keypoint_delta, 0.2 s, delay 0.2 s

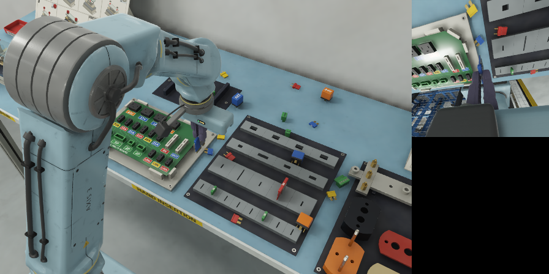R -44 605 558, -1 100 1, 84 2 -54, 5. Camera 703, -3 74 67, 100 5 0

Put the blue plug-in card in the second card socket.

R449504528508501495500500500
